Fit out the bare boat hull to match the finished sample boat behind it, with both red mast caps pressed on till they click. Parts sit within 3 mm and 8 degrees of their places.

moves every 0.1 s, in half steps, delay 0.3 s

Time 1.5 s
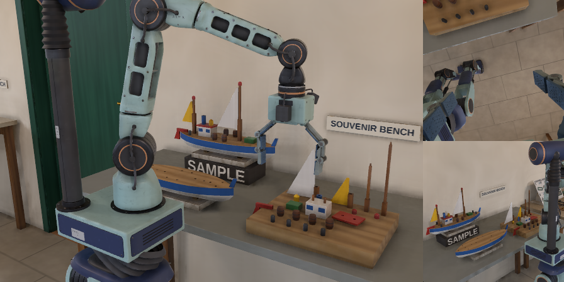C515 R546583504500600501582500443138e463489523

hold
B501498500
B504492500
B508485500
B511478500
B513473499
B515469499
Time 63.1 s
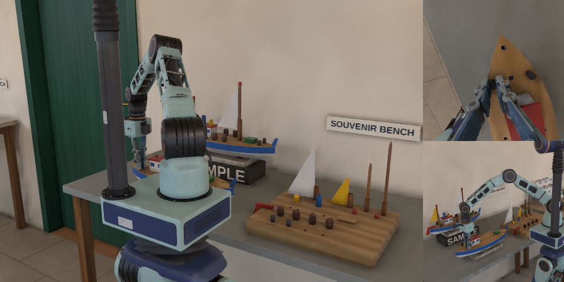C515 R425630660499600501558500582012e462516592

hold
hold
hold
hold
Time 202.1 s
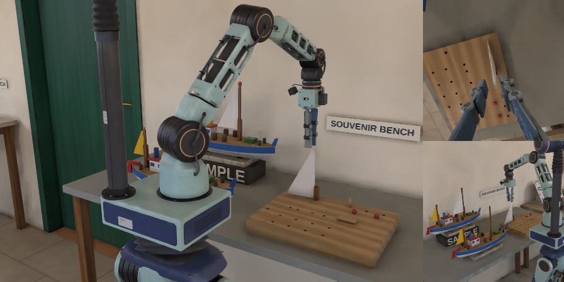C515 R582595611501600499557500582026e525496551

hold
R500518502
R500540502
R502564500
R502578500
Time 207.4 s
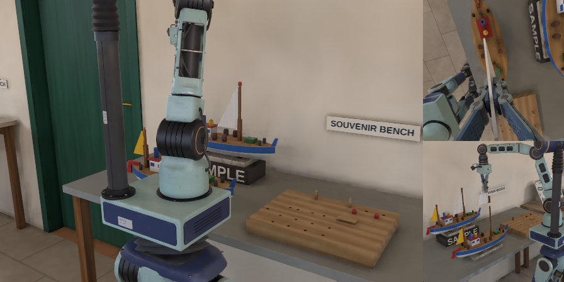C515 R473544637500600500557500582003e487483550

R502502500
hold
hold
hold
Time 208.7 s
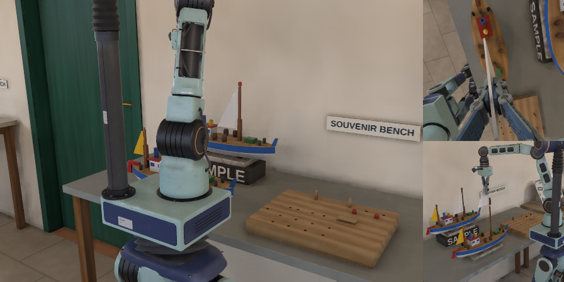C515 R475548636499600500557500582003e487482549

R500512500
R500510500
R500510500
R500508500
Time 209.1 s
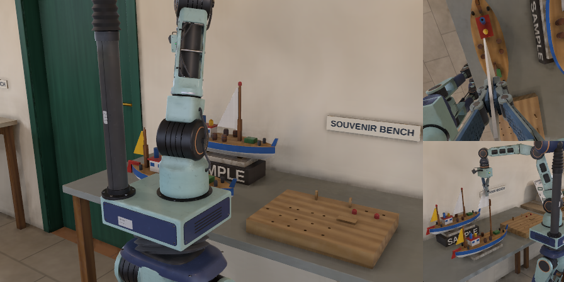C515 R475551636499600500557500582003e487482549

R500508500
hold
hold
hold
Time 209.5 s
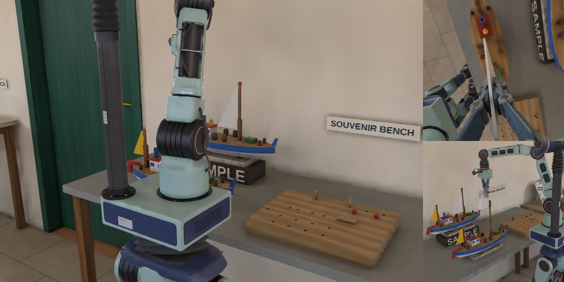C515 R475553636499600500557500582003e487482549

R500518498
R500540498
R500558500
R500568502
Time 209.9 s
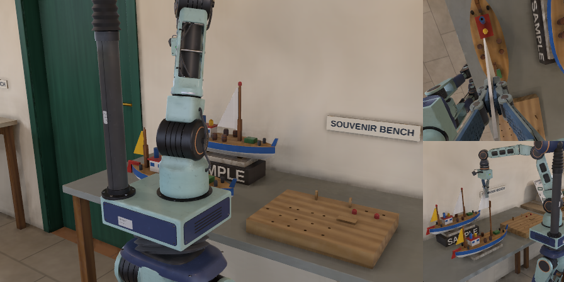C515 R475554636499600500557500582003e487482548

R500572500
R500572498
R500572500
R500572500
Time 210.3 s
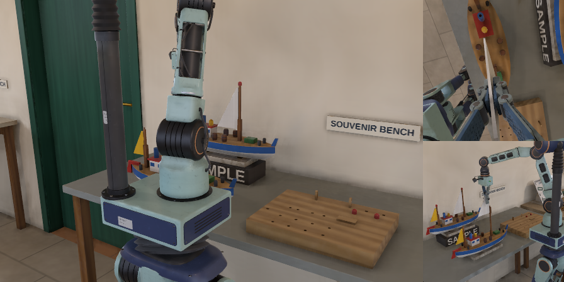C515 R475569636499600500557501582003e488483550

R500574500
R500572502
R500568502
R502564500
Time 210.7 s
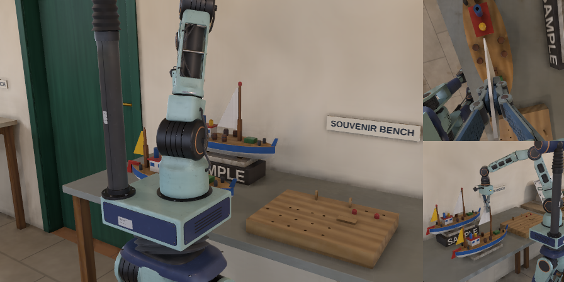C515 R475585636499600500557501582003e489485554

R502550500
R500534498
R500516498
hold
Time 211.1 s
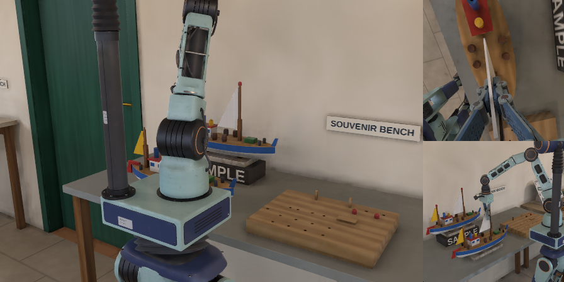C515 R475598636499600500557501582003e491487560

hold
R500504500498500500516
hold
R500502500500500500500
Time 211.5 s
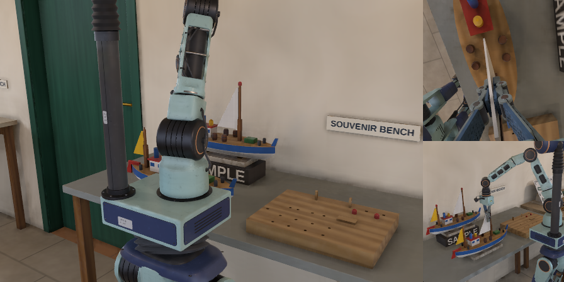C515 R475600636499600501557500582003e491487560

hold
hold
hold
hold
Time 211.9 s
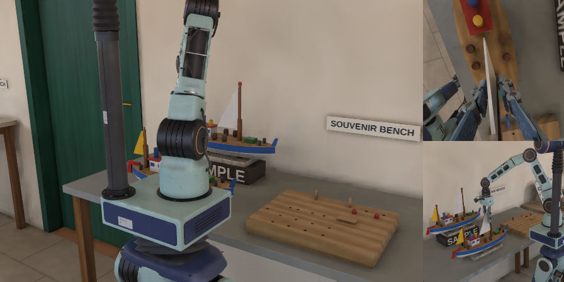C515 R475600636499600500557500582022e491488561

hold
R516494488
R533490477
R553484464
R568484458
R583496454
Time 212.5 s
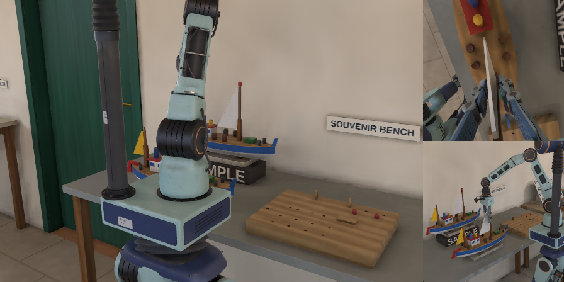C515 R477600634499600500557500582022e491486557

R594510456
R599520459
R597520459500500500505
R597520459
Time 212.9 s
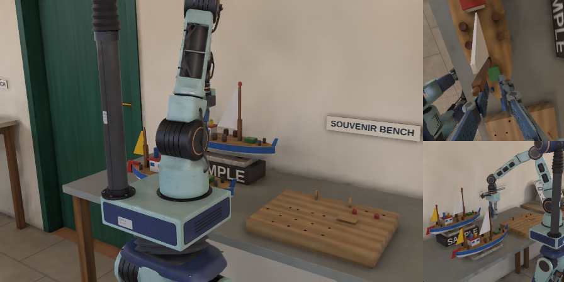C515 R493598625499600501557500582022e493483548

R601522458500500498503
R601524458
R601524458500500498505
R599522459
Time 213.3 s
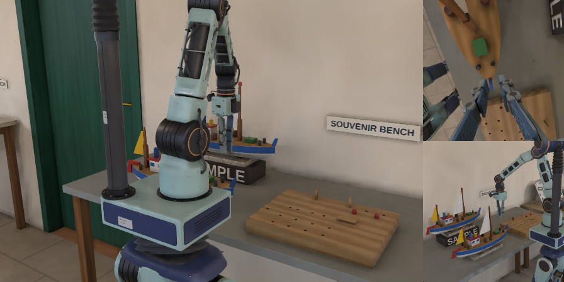C515 R514602616498600501557500582022e498483545

R597522459500500498505
R599524459
R599524461
R599524461
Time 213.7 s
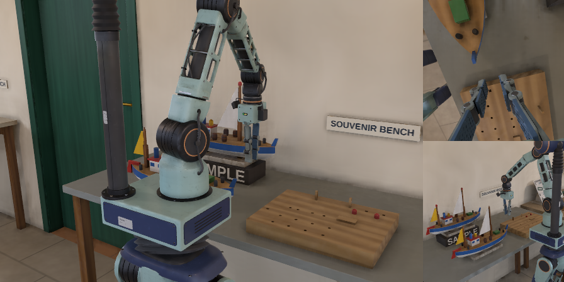C515 R536607607499600501557500582028e506485544

R599524461500500500503
R601524460e560526491
R599524461e559528489
R599524459
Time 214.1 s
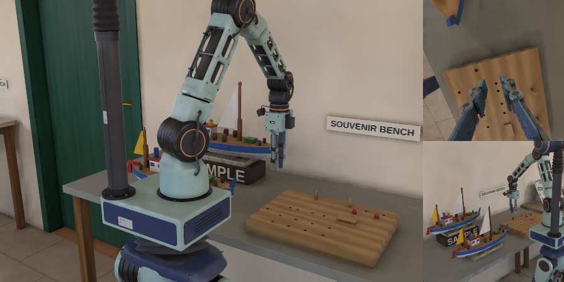C515 R558613598499600500557500582030e517489544

R599524459500500498503
R597526461
R599526461
R599526461
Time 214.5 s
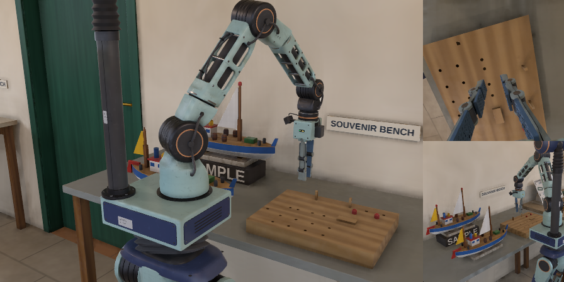C515 R580618589498600500557501582033e531496542

R599526459
R600528456
R597530459
R592532462
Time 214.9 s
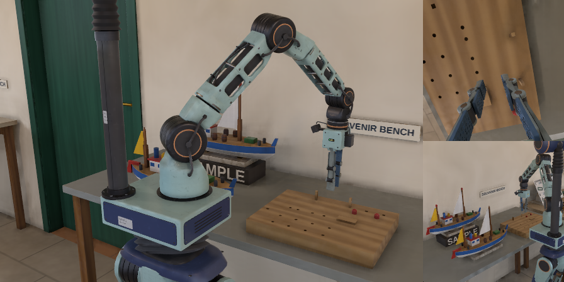C515 R601624580498600500557501582034e543507539

R584534466
R561534479
R534530487
R514518497
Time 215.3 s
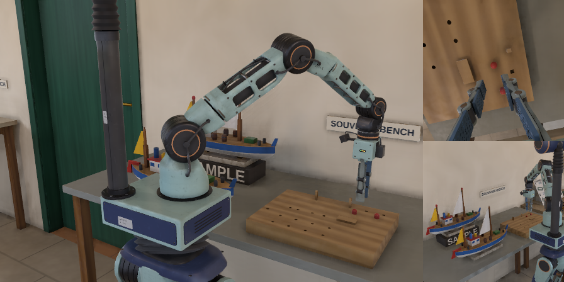C515 R622630572498600500557501582034e555521537

R504508499
hold
hold
R500500502
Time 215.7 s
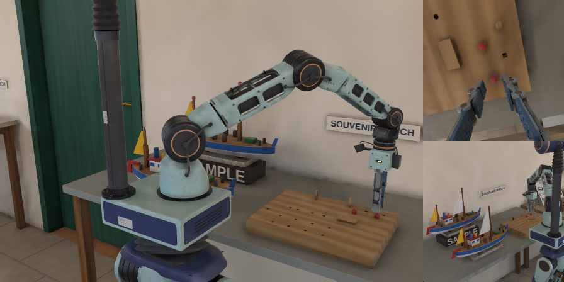C515 R629636569498600500557501582034e558527537

hold
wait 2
R500512500
R498526500502500500500
R498532499
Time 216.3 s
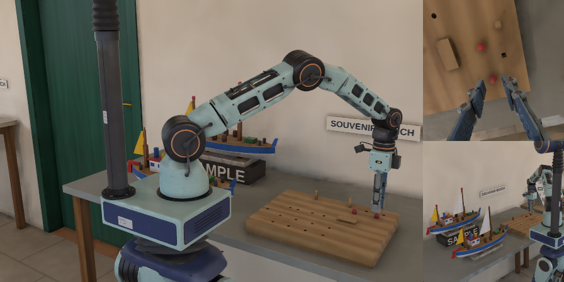C515 R629636569499600500557501582034e558526537

R500526498
R500516498
R500506500
hold
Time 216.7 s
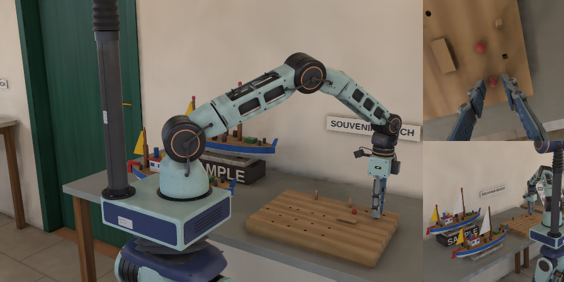C515 R629642569499600501557500582034e559529537

R500500500500500500473
hold
hold
hold
